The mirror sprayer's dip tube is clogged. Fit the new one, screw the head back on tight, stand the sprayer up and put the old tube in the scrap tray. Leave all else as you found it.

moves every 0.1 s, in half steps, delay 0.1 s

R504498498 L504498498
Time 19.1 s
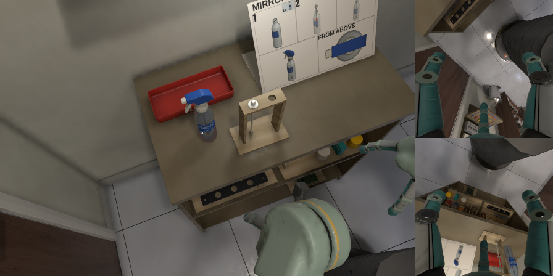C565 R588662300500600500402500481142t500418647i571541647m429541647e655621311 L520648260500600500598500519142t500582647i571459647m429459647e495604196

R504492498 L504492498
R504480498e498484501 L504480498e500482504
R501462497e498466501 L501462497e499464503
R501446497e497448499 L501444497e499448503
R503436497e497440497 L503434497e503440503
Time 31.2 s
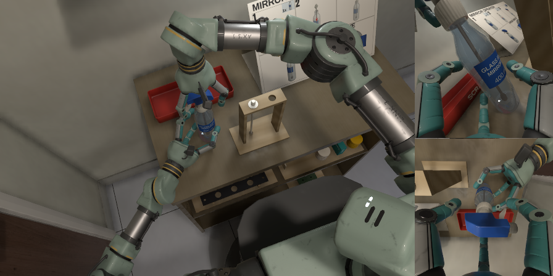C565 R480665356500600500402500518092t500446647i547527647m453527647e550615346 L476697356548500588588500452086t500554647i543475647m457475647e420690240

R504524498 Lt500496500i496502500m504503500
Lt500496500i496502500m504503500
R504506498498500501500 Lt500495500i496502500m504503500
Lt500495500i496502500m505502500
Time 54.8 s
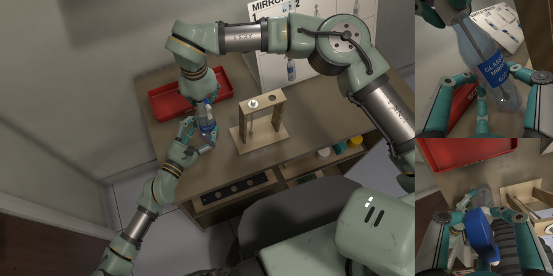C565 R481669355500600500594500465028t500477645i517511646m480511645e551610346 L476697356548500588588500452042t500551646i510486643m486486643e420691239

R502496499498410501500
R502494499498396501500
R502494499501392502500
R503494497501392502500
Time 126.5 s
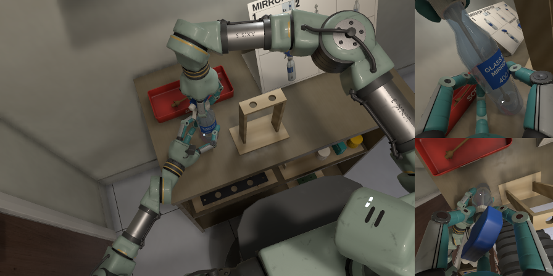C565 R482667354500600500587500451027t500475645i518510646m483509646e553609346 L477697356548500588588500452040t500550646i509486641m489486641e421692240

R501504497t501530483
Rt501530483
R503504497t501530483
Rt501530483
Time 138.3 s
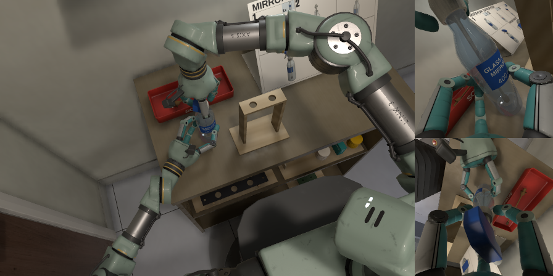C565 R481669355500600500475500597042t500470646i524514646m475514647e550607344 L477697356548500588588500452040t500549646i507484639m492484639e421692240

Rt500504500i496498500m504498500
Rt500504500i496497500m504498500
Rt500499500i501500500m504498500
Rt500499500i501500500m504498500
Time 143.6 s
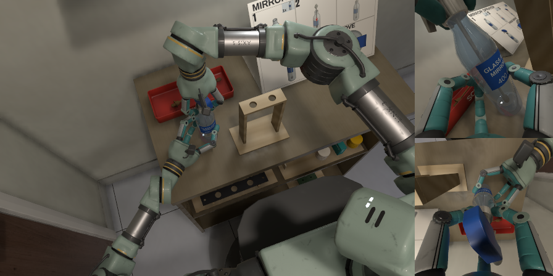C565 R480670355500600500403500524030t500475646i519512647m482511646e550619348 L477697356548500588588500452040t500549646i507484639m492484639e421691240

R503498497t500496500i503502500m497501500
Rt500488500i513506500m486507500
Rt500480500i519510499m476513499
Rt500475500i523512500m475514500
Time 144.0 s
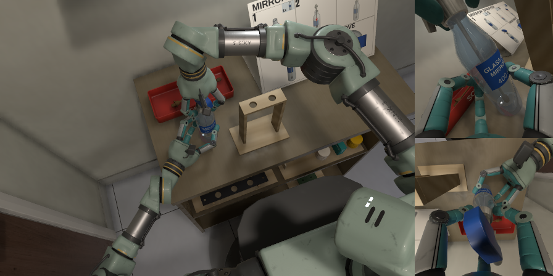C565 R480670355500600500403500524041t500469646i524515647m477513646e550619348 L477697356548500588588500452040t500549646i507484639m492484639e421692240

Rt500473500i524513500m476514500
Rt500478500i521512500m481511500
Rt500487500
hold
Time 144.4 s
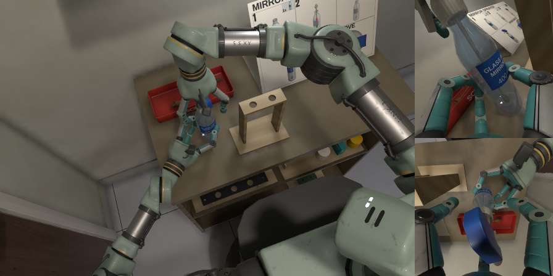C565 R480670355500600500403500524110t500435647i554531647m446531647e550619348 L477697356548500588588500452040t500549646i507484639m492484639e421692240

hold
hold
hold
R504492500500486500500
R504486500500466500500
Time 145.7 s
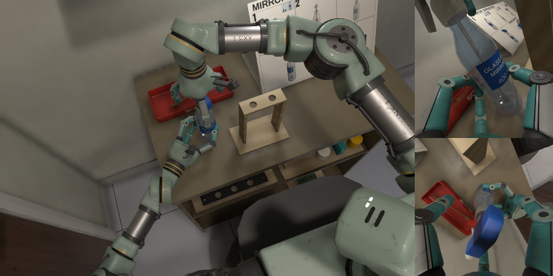C565 R480668355500600500442500419118t500433647i558534646m442533646e551613346 L477697356548500588588500452040t500549646i507484639m492484639e421692240

R503496497500372500500
R503498497500374500500
R504498498501374502500
R504498498501374502500
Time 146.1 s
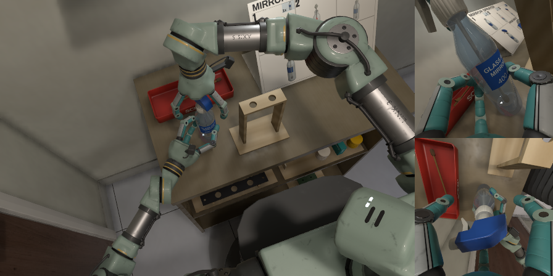C565 R480668355500600500515500401118t500433647i558534646m442533646e551611346 L477697356548500588588500452040t500549646i507484639m492484639e421692240

R504496498501374502500
R504496498500374500500
R504496498500372500500
R504496498500372500500
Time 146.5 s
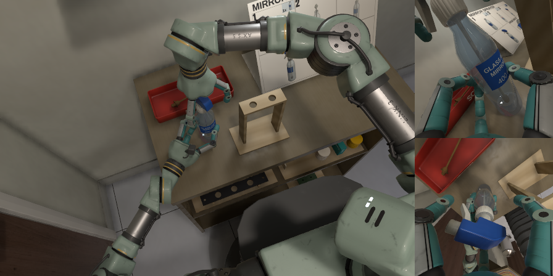C565 R480668355500600500572500431118t500433647i558534646m442533646e551610345 L477697356548500588588500452040t500549646i507484639m492484639e421692240

R504498498500372500500
R502498499500374500500e494506496
R502498499501374502500
R502498499501374502500
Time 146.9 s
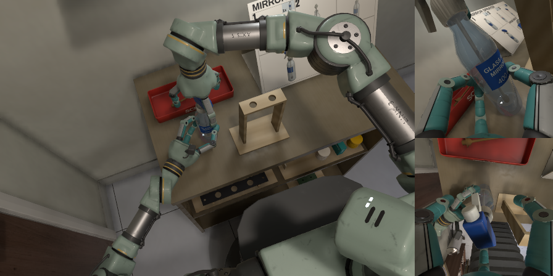C565 R480668355500600500600500501118t500433647i558534646m442533646e550608345 L477697356548500588588500452040t500549646i507484639m492484639e421692240

R504498498501374502500
R504498498500374500500
R504496498500374500500
R504496498500372500500
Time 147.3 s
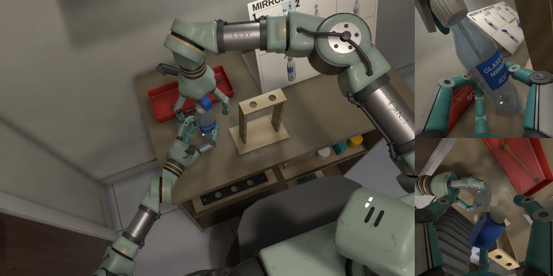C565 R480668355500600500572500569118t500433647i558534646m442533646e551608344 L477697356548500588588500452040t500549646i507484639m492484639e421692240

R503496497500372500500
R505498496500378500500
R503504497500400500500
R504510498500428500500
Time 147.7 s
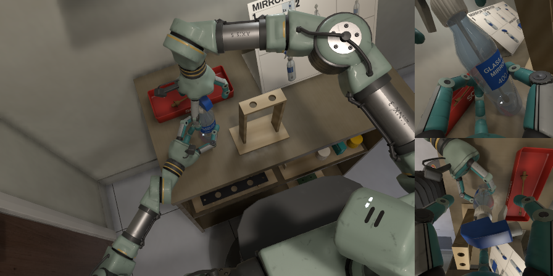C565 R480668355500600500496500600118t500433647i558534646m442533646e550607344 L477697356548500588588500452040t500549646i507484639m492484639e421692240

R502510499500460500500
hold
hold
hold
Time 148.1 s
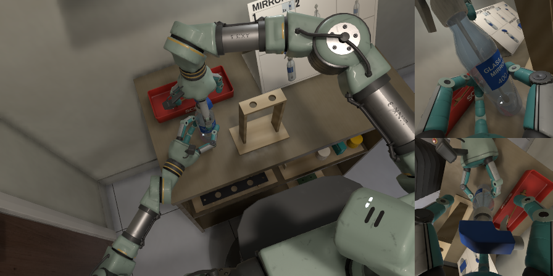C565 R480670355500600500472500596118t500433647i558534646m442533646e550608344 L477697356548500588588500452040t500549646i507484639m492484639e421692240

R504496500t500506500i496498500m504497500
Rt500507500i495497500m505497500
R505496502m505497500
Rt500502500i495497500m505497500
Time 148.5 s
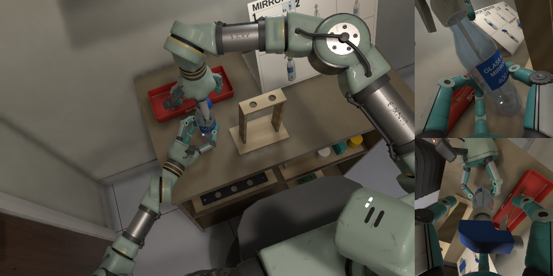C565 R480669355500600500472500596109t500438647i554532646m446531646e550608344 L477697356548500588588500452040t500549646i507484639m492484639e421692240

Ri495497500m505497500
Rt500501500i495497500m505497500
Rt500503500i495497500m505497500
Rt500504500i495497500m505497500
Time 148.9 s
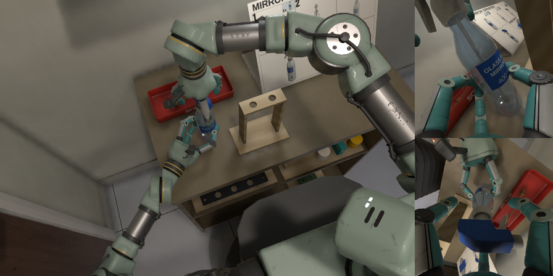C565 R480669355500600500472500596098t500440647i548528646m452527646e550608344 L477697356548500588588500452040t500549646i507484639m492484639e421692240

Rt500504500i495497500m505497500
Rt500504500i495497500m505497500
Rt500504500i495497500m505498500
Rt500504500i496497500m505498500
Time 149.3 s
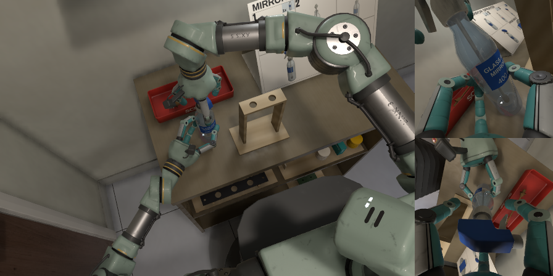C565 R480669355500600500472500596086t500445647i543525646m458524646e550608344 L477697356548500588588500452040t500549646i507484639m492484639e421692240

Rt500504500i496497500m505498500
Rt500504500i496497500m504497500
Rt500505500i496498500m504497500
Rt500505500i496498500m504497500
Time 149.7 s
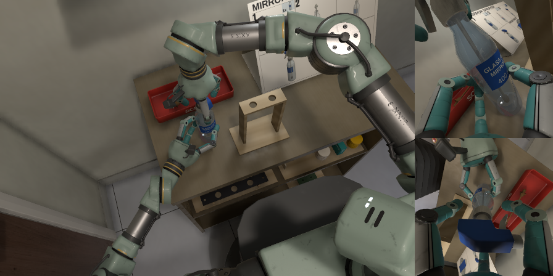C565 R480669355500600500472500596075t500450647i538522646m463522646e550608344 L477697356548500588588500452040t500549646i507484639m492484639e421692240

Rt500505500i496498500m504498500
Rt500505500i496498500m504498500
Rt500505500i496498500m504498500
Rt500505500i496498500m504498500
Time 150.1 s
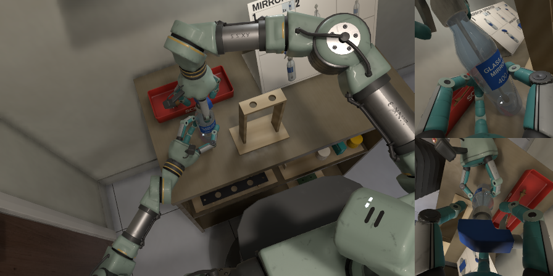C565 R480669355500600500472500596066t500456647i534520646m467519646e550608344 L477697356548500588588500452040t500549646i507484639m492484639e421692240

Rt500505500i496498500m504498500
Rt500505500i496498500m504498500
Rt500505500i496498500m504498500
Rt500505500i496498500m504498500
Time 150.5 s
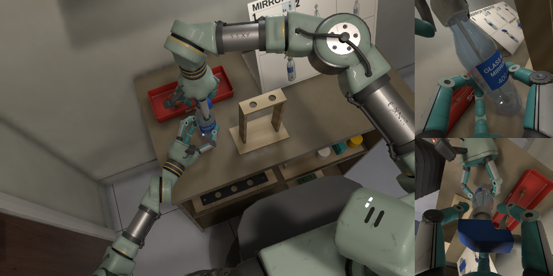C565 R480669355500600500472500596054t500463647i529517646m472517646e550608344 L477697356548500588588500452040t500549646i507484639m492484639e421692240

Rt500505500i496498500m503498500
Rt500505500i496498500m503498500
Rt500502500i496498500m503498500
Rt500499500i496497500m503498500
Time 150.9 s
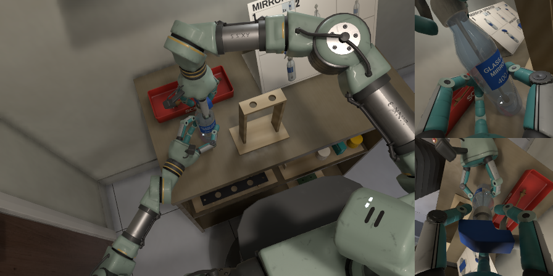C565 R480669355500600500472500596045t500467647i526515646m475515646e550608344 L477697356548500588588500452040t500549646i507484639m492484639e421692240

Ri496497500m503498500
Ri496497500m503498500
Ri496498500m503498500
Ri496498500m503498500
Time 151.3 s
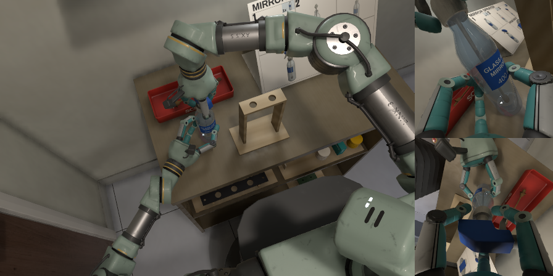C565 R480669355500600500472500596039t500466647i520512646m479512646e550608344 L477697356548500588588500452040t500549646i507484639m492484639e421692240

Ri496498500m503498500
Ri499500500m504498501
hold
Rt500505499i493496498m505497498
Rt500516495i481489490m517490490
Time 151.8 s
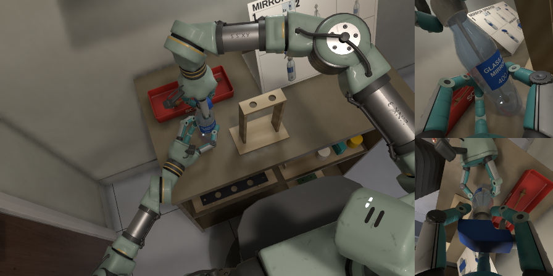C565 R480669355500600500472500596036t500466647i519511647m482511647e550608344 L477697356548500588588500452040t500549646i507484639m492484639e421692240

Rt500524491i472484482m525485482
Rt500521491i472484480m527484481
R505496496498502501500t500523489i469482476m531482476
R505496496498518501500t500525487i467481473m533481473
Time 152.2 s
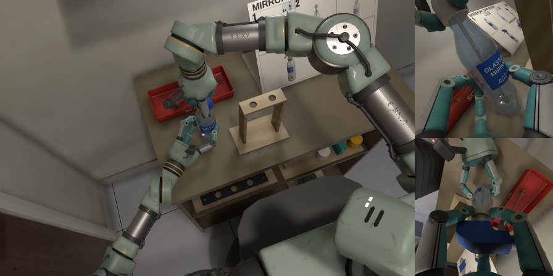C565 R480670356500600500472500596028t500473645i516509645m483510646e550608344 L477697356548500588588500452039t500549646i507484639m492484639e421692240

R505496496498538501500t500525488
R507494497500566500500
R507494497500588500500i466483474m531480475
R507494497500602500500
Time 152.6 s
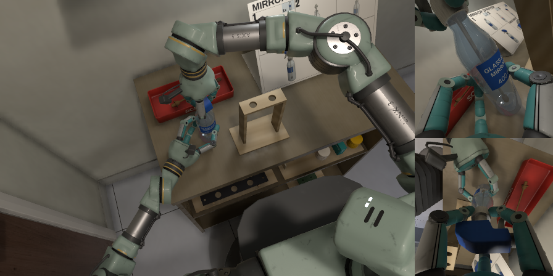C565 R481670355500600500498500600027t500473645i517508645m485511645e551608344 L477697356548500588588500452040t500549646i507484639m492484639e421692240

R507494497500608500500
R509496496500608500500
R509496496500608500500e500512506
R507496495500608500500i465484474m530479476
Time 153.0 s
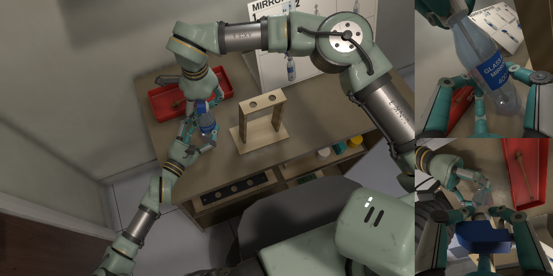C565 R481670355500600500564500577027t500473645i517508645m485511645e552608345 L477697356548500588588500452040t500549646i507484639m492484639e421692240

R507496495500610500500
R507496495500610500500
R507496495500608500500
R506496493500608500500
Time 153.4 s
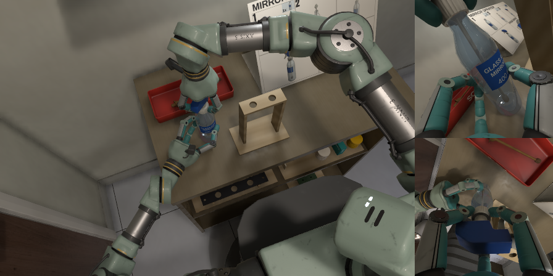C565 R482670355500600500598500522027t500473645i516508645m484510645e552609346 L477697356548500588588500452040t500549646i507484639m492484639e421691240

R504496494500608500500
R502496495500610500500
R502496495500610500500i465485474m530478475
R502496495500608500500
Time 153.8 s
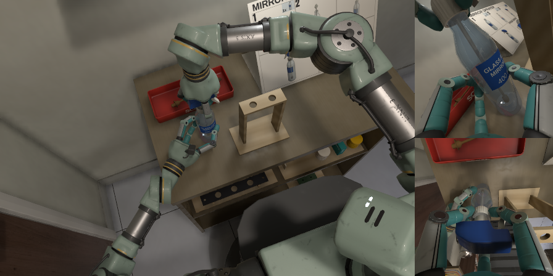C565 R482670354500600500591500458027t500473645i516508645m484510645e553610347 L477697356548500588588500452040t500549646i507484639m492484639e421692240

R501496493500608500500
R500496496500608500500
R500496496500608500500e491516499
R501496497500608500500
